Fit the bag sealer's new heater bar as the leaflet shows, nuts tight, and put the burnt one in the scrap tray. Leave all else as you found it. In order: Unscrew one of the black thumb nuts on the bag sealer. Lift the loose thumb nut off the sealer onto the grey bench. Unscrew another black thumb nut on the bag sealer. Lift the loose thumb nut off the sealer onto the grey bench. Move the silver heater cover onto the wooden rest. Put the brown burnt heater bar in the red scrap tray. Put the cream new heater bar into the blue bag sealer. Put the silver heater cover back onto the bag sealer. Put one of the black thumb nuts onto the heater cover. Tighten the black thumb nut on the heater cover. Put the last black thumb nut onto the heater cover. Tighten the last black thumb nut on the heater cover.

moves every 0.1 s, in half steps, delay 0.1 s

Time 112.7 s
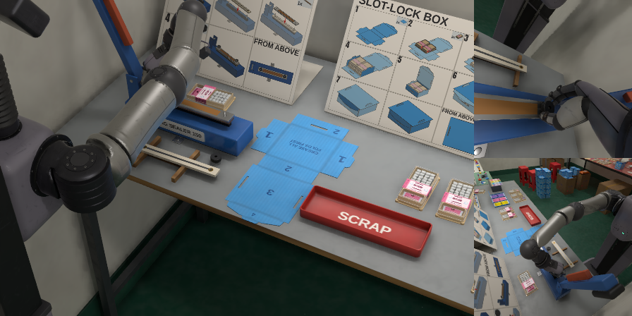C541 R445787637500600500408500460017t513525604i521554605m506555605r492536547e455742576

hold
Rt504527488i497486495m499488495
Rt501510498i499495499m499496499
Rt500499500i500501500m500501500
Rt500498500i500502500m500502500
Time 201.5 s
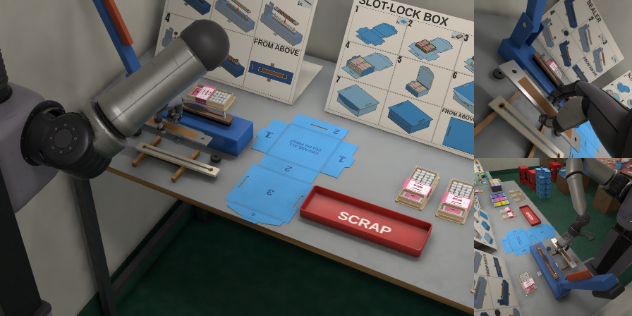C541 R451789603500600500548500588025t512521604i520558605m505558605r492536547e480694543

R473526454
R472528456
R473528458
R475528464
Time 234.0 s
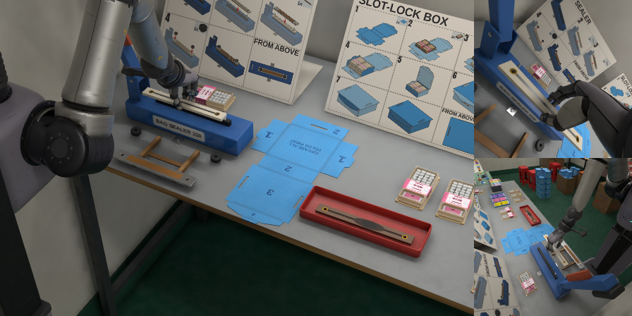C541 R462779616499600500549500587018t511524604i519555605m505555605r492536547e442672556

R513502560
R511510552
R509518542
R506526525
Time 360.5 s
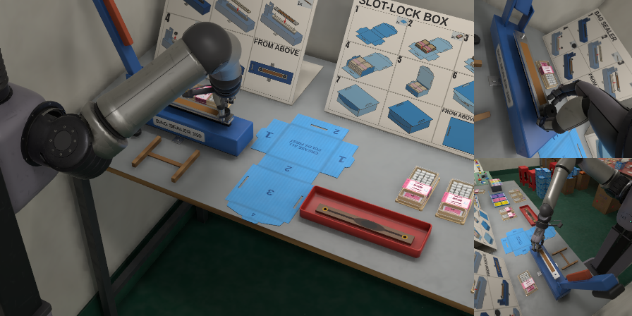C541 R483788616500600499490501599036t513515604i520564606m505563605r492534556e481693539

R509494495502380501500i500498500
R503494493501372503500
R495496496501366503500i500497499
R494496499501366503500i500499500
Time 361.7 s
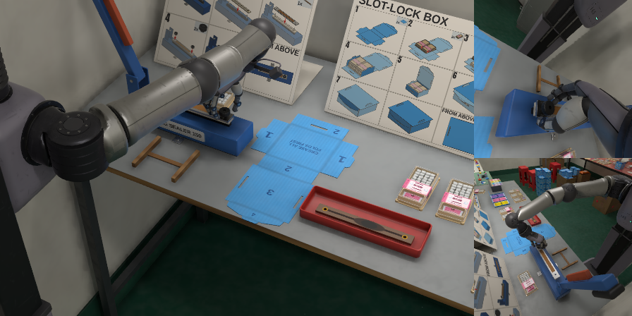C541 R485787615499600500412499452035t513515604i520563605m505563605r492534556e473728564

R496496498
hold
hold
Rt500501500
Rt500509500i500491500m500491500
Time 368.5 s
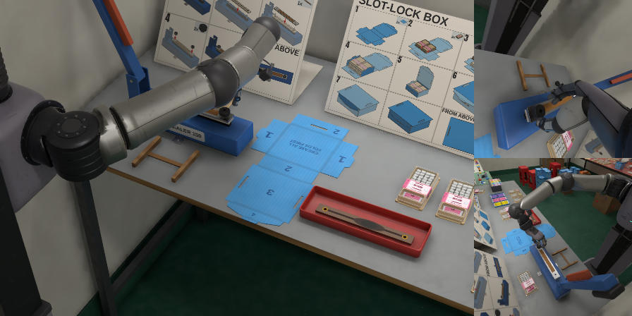C541 R483780615500600500400500495038t513514605i520565605m505565605r492534555e483721552

R428488507500522500500
R421496508500524500500
R417500511502526501500
R413500511502528501500
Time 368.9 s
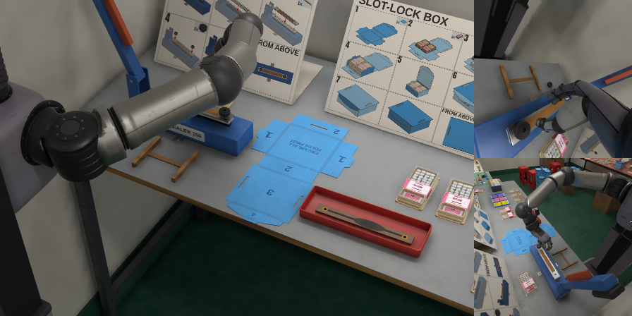C541 R473778617501600500400501507038t513514605i520565605m505565605r492534555e485716548

R413500511502528501500
R413500511500528500500e501488494
R413500511500528500500
R410502512500530500500
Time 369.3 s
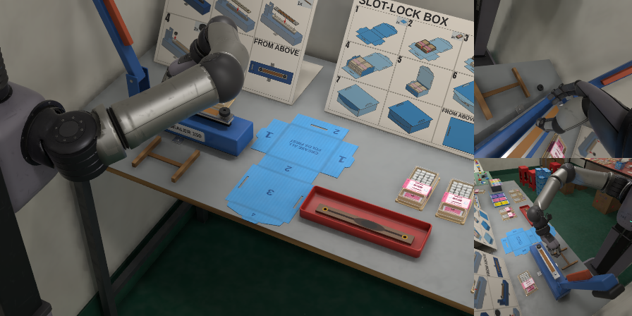C541 R457778619501600500403501525038t513514605i520565605m505565605r492534555e486713546

R410502512502530501500
R408504511502530501500
R411504510502528501500
R419518507500520500500
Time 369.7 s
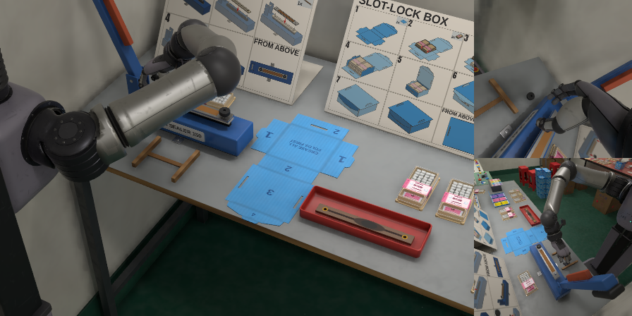C541 R444778621500600500408500539038t513514605i520565605m505565605r492534555e484710547

R430534506500514500500
R449552504
R469564505
R483568503
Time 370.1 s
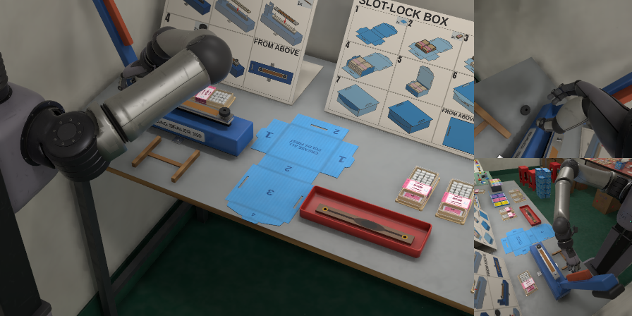C541 R432785622501600500412501548038t513514605i520565605m505565605r492534555e480709553

R492566503
R496560503
R496556503
R495550502
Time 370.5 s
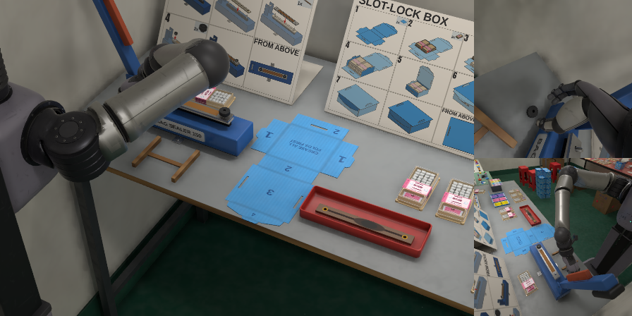C541 R430794622500600500412500548038t513514605i520565605m505565605r492534555e479713556

R495544502
R497528501
hold
R498502499
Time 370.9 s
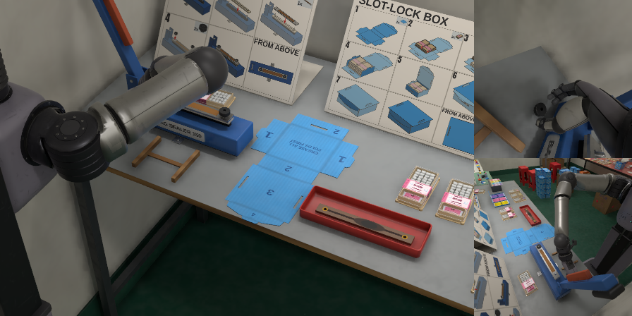C541 R430802623500600500412500548038t513514605i520565605m505565605r492534555e478718558

hold
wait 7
R496508500
R494518499
R494526499
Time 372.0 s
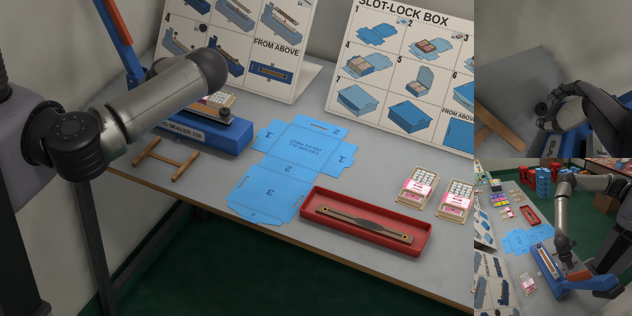C541 R430803623500600500412500548038t513514605i520565605m505565605r492534555e478719558

R494526499
R496518500
hold
hold
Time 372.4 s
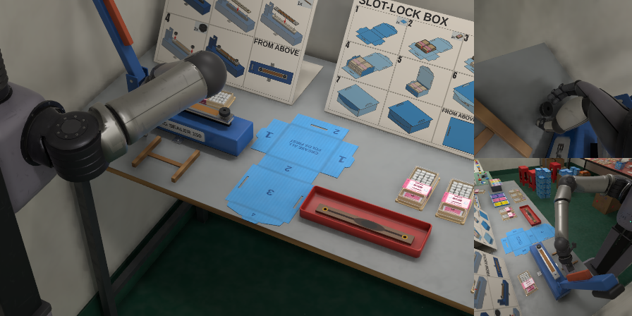C541 R429807623500600500412500548038t513514605i520565605m505565605r492534555e478721559

hold
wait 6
Rt500508500i500493500m500492500
Rt500512500i500488500m500488500
Rt500512500i500488500m500488500
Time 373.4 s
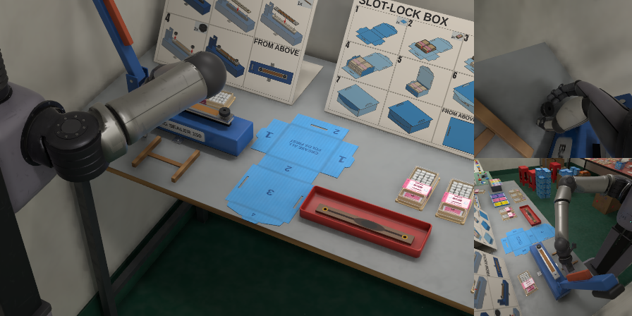C541 R429807623500600500412500548031t513517605i520561605m505561606r492534555e478722559

Rt500504499i499498500m500498499
Rt501511497i499497499m500496498r500500499
Rt502520493i498493497m500492496r500500497
Rt502522492i499490496m500489495
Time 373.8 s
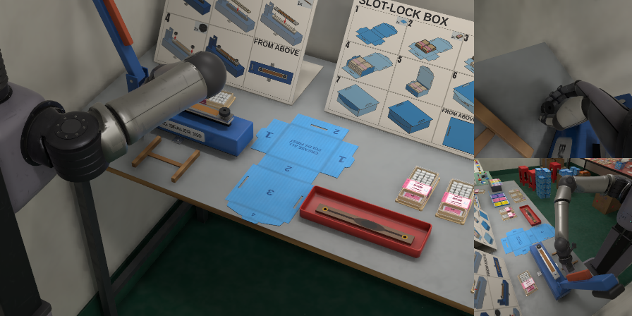C541 R429807623500600500412500548020t513523604i520556605m505556605r492534554e478722559

Rt501518494i499491497m500491496
Rt501514496i499491498m499492497r500500498
Rr500500498
Rr500500498
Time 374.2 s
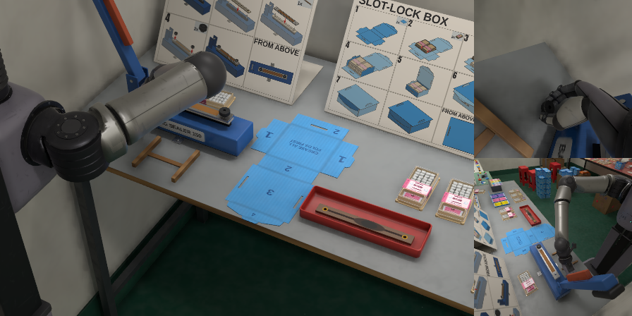C541 R429807623500600500412500548019t513524604i520556605m505555605r492534551e478722559

Rr500500498
hold
Rt500515495r500501498
hold
Rt500516495
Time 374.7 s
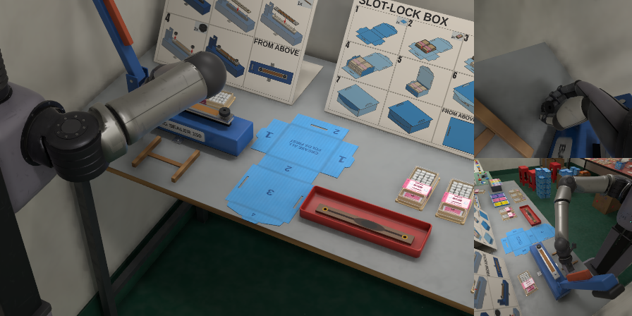C541 R429807623500600500412500548019t513524604i520556605m505555605r492534548e478722559

Rt501517494i499491497m500492497r500501499
Rm500491497
Rt501518494
Ri498491497
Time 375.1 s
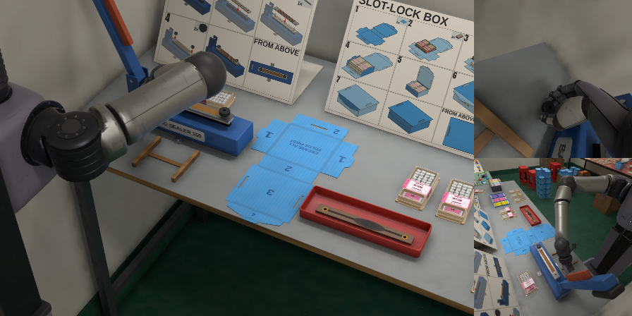C541 R429807623500600500412500548018t513524604i521555605m505555605r492536547e478722559

hold
Rt502519494i498490497m500490496
R497494501
R497488501t502520493
R497482501
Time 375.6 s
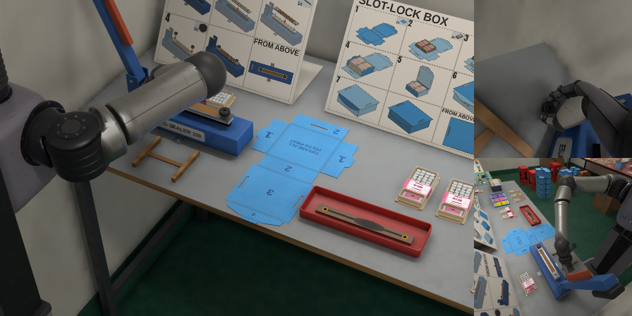C541 R429807623500600500412500548018t513524604i520555605m505555605r492536547e478722559

R496480498i498489497
R498476499t501521493m500490496
R498474499
R498470499
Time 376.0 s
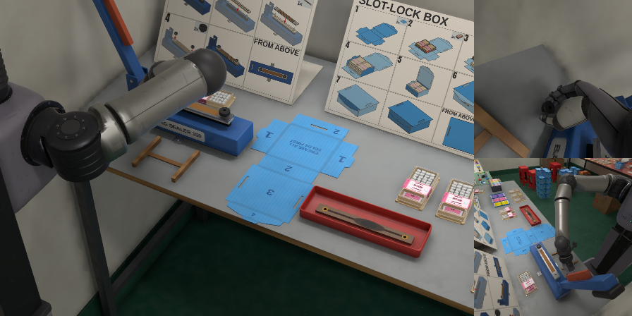C541 R429804623500600500412500548018t513524604i520555605m505555605r492536547e478719559

R496470498
R498466499
R498466499
R500464500
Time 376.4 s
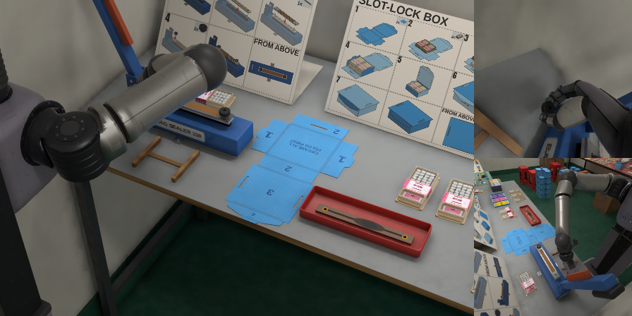C541 R429800623500600500412500548018t512524604i520555605m505555605r492536547e478716558

R498464499
R497460501499506502500e505482489
R497458501499514502500
R498458499500526500500
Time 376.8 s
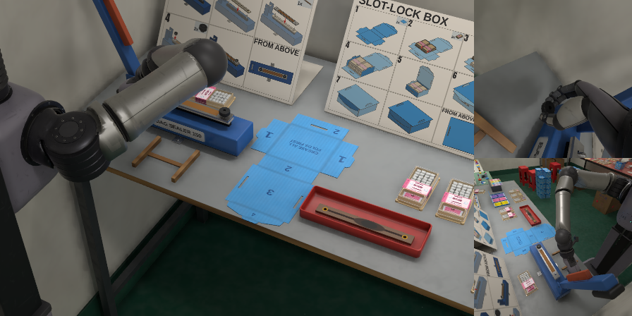C541 R429794623500600500413500549018t512524604i520555605m505555605r492536547e478712557

R498458499500536500500
R498456499500542500500
R497456501500546500500
R502456501500546500500
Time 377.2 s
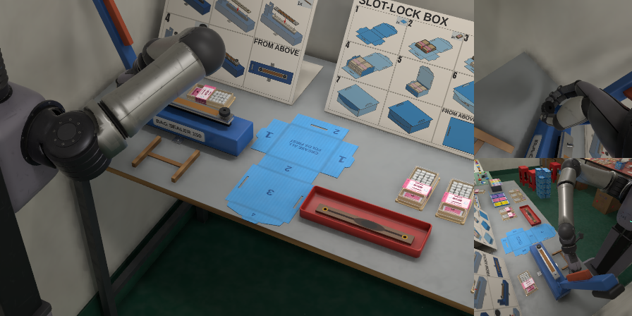C541 R429787623500600500423500563018t512524604i520555605m505555605r492536547e477703555

R507458503500548500500
R516464508500548500500
R523472511499548497500
R531480515499546497500
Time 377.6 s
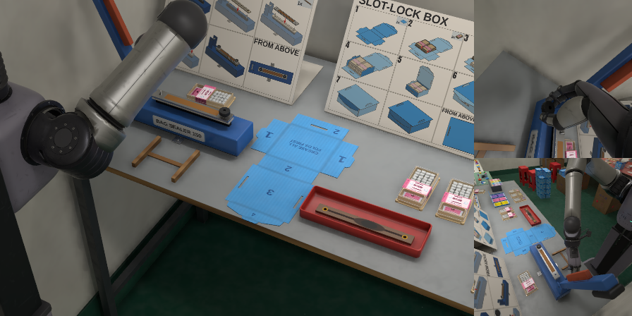C541 R430780624499600500443500582018t512524604i520555605m505555605r492536547e469689554

R532486516501546498500
R533490518500546500500
R532492517500544500500
R530494521500544500500
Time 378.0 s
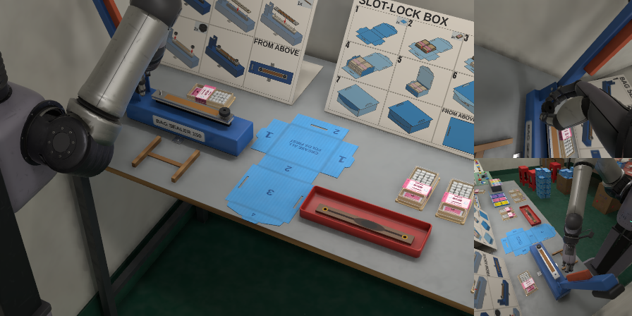C541 R436777627500600500470500595018t512524604i520555605m505555605r492536547e456679556

R529494523501542498500
R525498526501542498500
R522498528501540498500
R518502527501538498500
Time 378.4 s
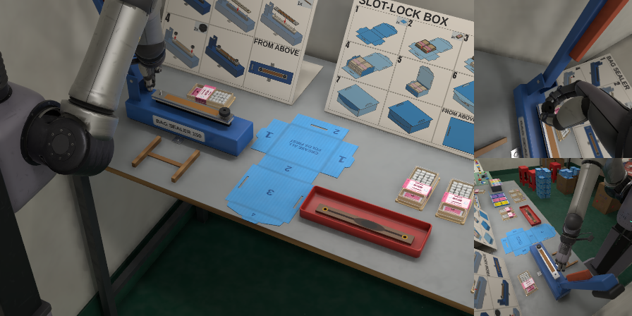C541 R441777630500600500491500600018t512524604i520555605m505555605r492536547e448677559

R516504526501536498500
R516508523500528500500
R514512522500518500500
R508516515
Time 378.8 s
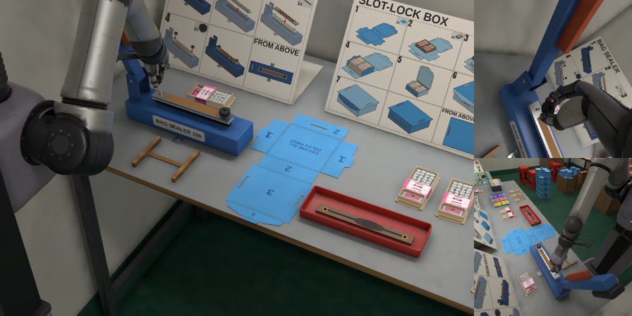C541 R444777635500600500511500599018t512524604i520555605m505555605r492536547e437677563

R505520509
R501518503
R500518500
R498512499
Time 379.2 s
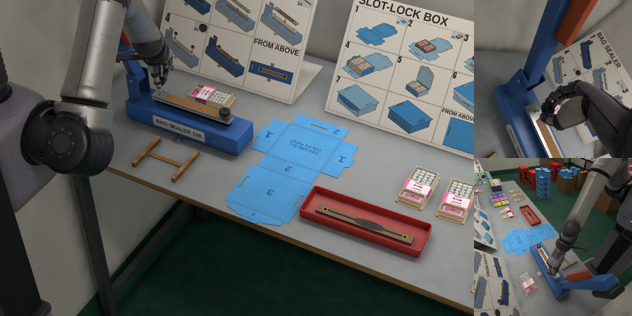C541 R445781637500600500515500599018t512524604i520555605m505555605r492536547e437680566

hold
R498502499
R498500499
hold
hold
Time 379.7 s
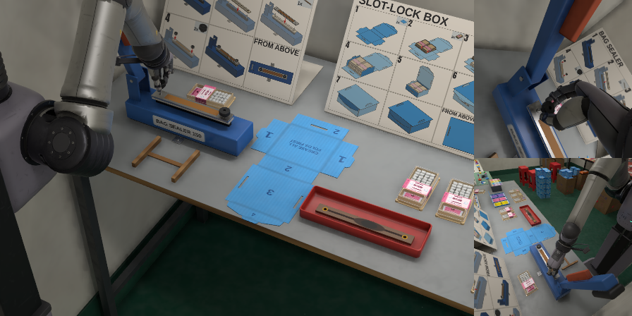C541 R445782637500600500515500599018t512524604i520555605m505555605r492536547e437681567

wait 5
R498502499
R496504500
R496508500
R496508500
hold
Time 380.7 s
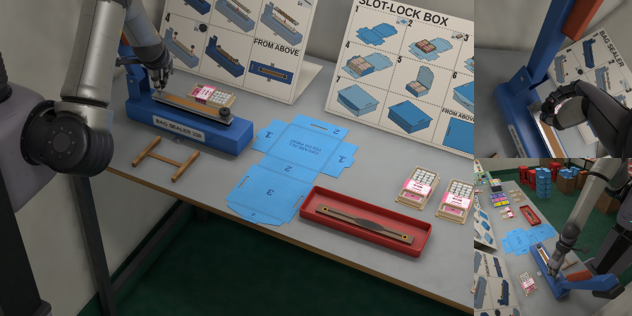C541 R445783637500600500515500599018t512524604i520555605m505555605r492536547e436682567

hold
Ri498488496
hold
hold
hold
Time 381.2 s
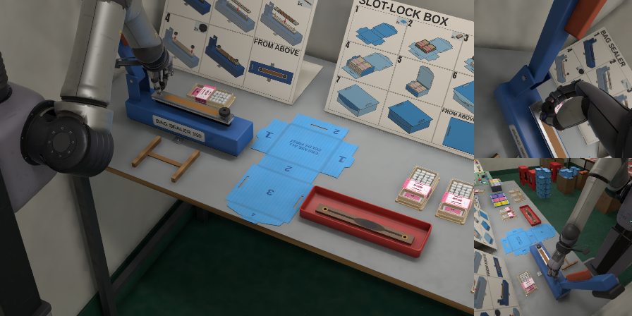C541 R445784637500600500515500599018t512524604i520555605m505555605r492536547e436682568

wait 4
R498500499
R498502499
R498504499
R498506499
hold
R498504499
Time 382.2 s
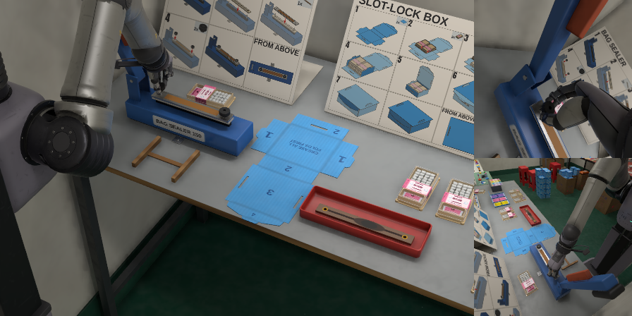C541 R445785637500600500515500599018t512524604i520555605m505555605r492536547e436683568

hold
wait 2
R498500499
R498502499
hold
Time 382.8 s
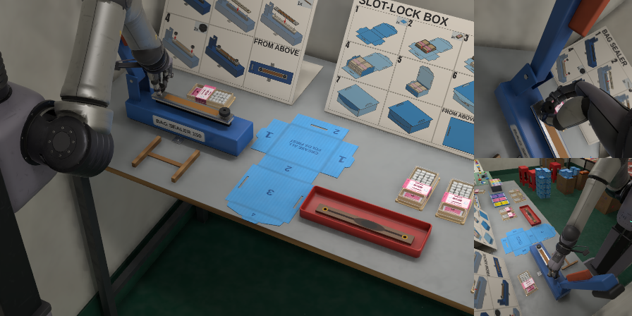C541 R445785637500600500515500599018t512524604i520555605m505555605r492536547e436683568

R498504499
hold
R499504497
hold
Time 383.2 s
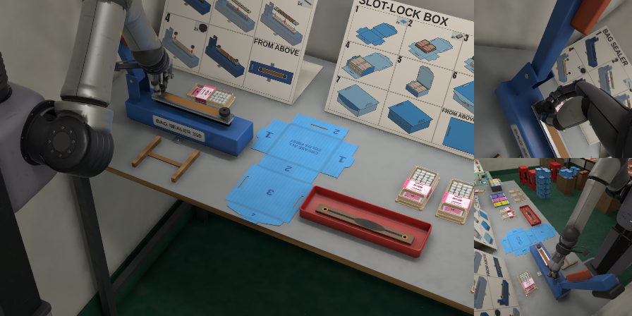C541 R445786637500600500515500599018t512524604i520555605m504555605r492536547e436684569

hold
hold
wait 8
Re507500499
Re514500498
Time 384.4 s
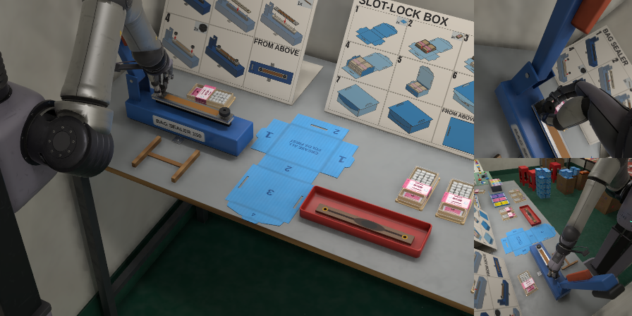C541 R445786637500600500515500599018t512524604i520555605m504555605r492536547e436684569

Re520502496
Re522502495
Re522502495
Re524502496
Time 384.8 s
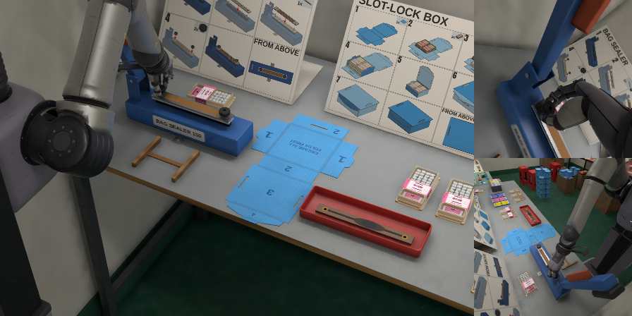C541 R445786637500600500515500599018t512524604i520555605m504555605r492536547e439684568

Re527504495
Re532506493
R498500499e537508491
Re545510489
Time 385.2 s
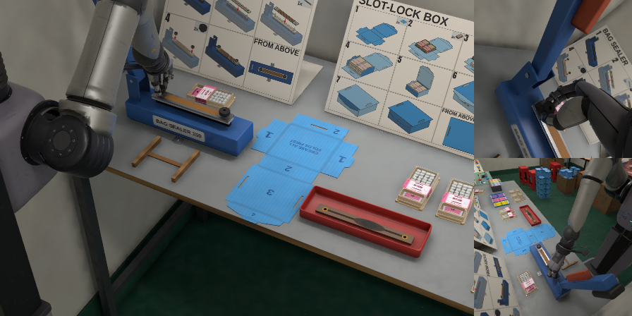C541 R445786637500600500515500599018t512524604i520555605m504555605r492536547e443684567

R498500499500502500500e554514488
R498500499500510500500e540512490
R498500499500522500500e516508499
R498500499500532500500
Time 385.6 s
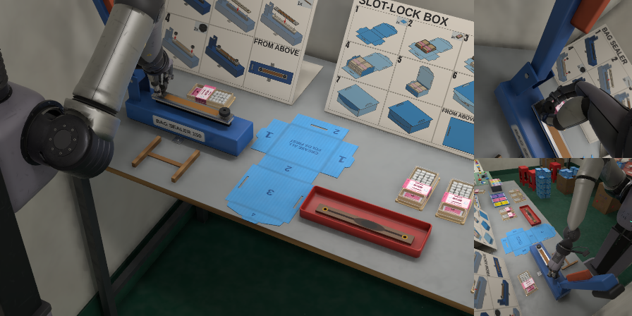C541 R445786637500600500518500598018t512524604i520555605m504555605r492536547e450686566

R498502499501540498500
R498502499500546500500
R500502500500550500500
R500502500500550500500t504520493i498488496e477508516
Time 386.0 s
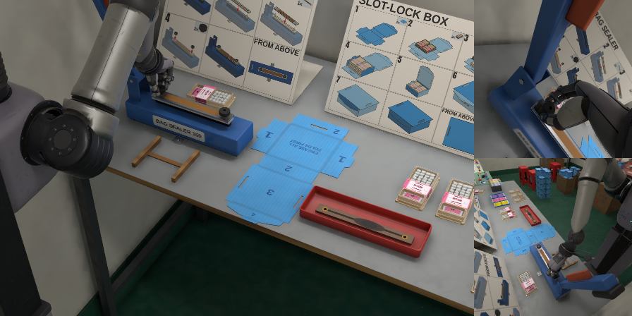C541 R445786637500600500543500590018t511524604i520555605m504555605r492536547e447686567

R498504499498548499500
R500504500500544500500
R498504499500538500500
R498504499500526500500
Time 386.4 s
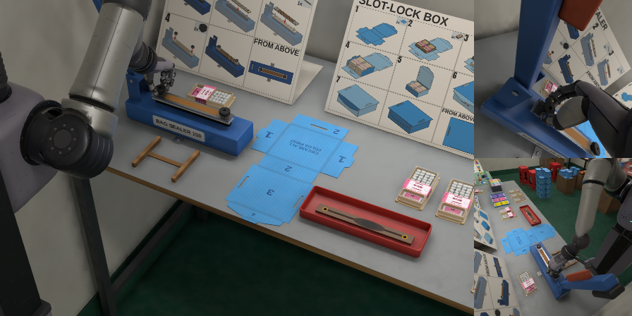C541 R445787637500600500563500578018t513524604i520555605m504554605r492536547e445687569

hold
hold
R498504499500502500500
hold
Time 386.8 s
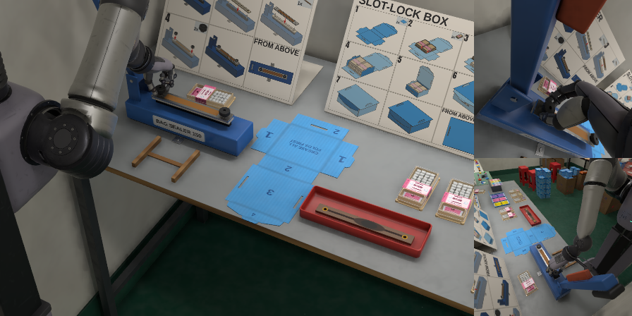C541 R445787637500600500569500572018t513524604i520555605m504554605r492536547e443688570

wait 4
Rt501520493
hold
Rt501513496i499493498m500494498
Rt500502500i500499500m500499500
Rt500499500i500501500m500501500
Rt500497500i500502500m500502500
Rt500497500i500503500m500503500
Rt500493500i500506500m500506500r500500501
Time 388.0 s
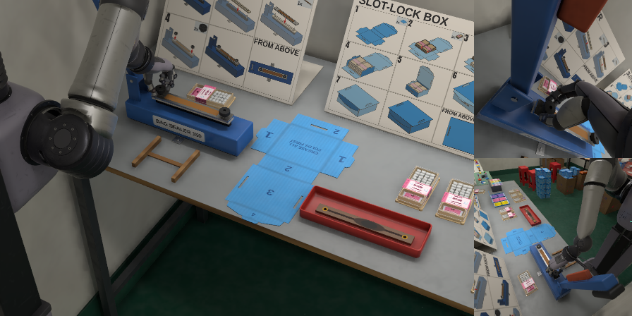C541 R445787637500600500569500572023t512522604i520558605m504557605r492536547e443688570

Rr500499504
Rt500496500i500503500m501504500
Rr500499505
Rr500499504
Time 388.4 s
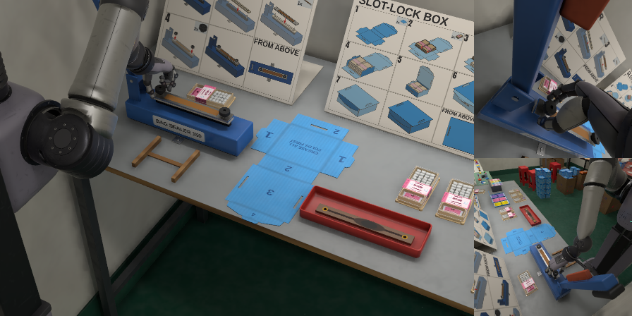C541 R445787637500600500569500572033t512516604i520563605m504562605r492535550e443688570

Rr500499504
hold
R500498500500494500500
R500498500500478500500
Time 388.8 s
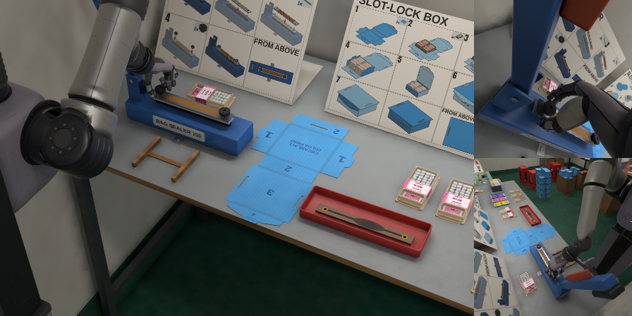C541 R445787637500600500569500573034t512516604i520563605m505563605r492534555e443688570

R500498500500460500500
R499498497501444498500
R499500497500436500500
R499500497500428500500
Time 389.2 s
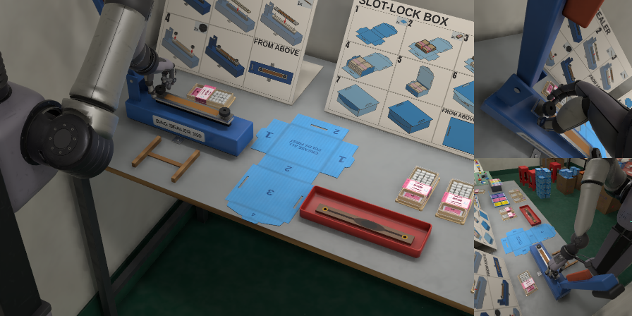C541 R445787637500600500551500586034t512516604i520563605m505563605r492534555e445687569

R498500499500424500500
R499498497500420500500
R501496498500416500500
R501496498500412500500
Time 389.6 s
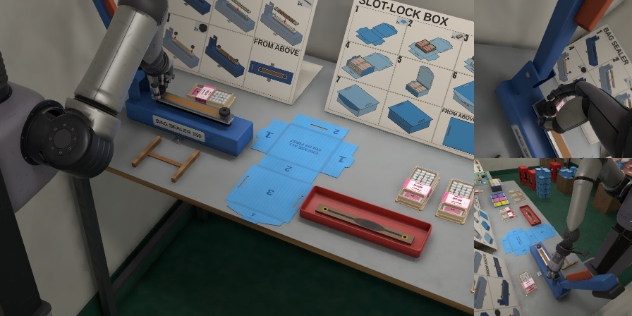C541 R445787637500600500510500600034t512516604i520563605m505563605r492534555e452687566

R501496498500410500500
R501496498500408500500e516520503
R501496498500408500500
R499496497500406500500
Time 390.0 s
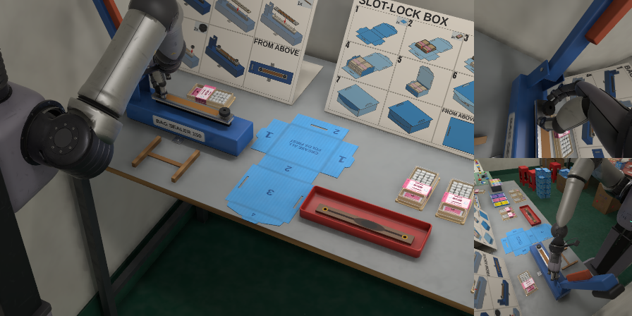C541 R445787637501600500459500591034t512516604i520563605m505563605r492534555e457689565

R499496497500406500500
R499496497499408502500
R498498499499410502500e494554531
R498498499498412499500
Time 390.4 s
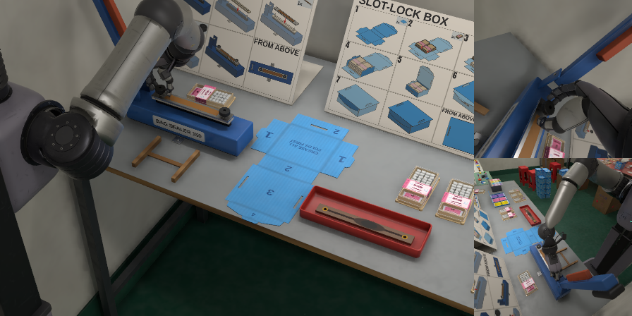C541 R445786636500600501418500557034t512516604i520563605m505563605r492534555e458696567

R496498500498414499500
R496498498498416499500
R496500498500420500500
R496500498500426500500
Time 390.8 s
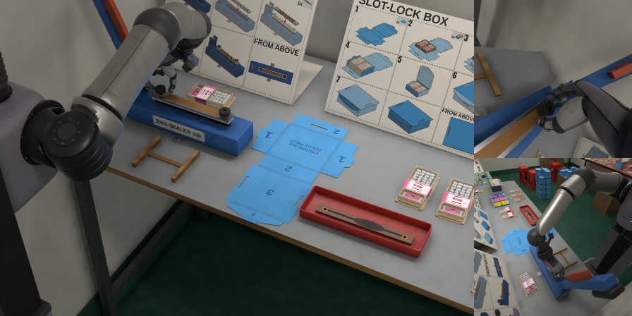C541 R445786637500600500401500511034t512516604i520563605m505563605r492534555e456706573

R496500498500432500500
R496500500500438500500
R496500498500448500500
hold
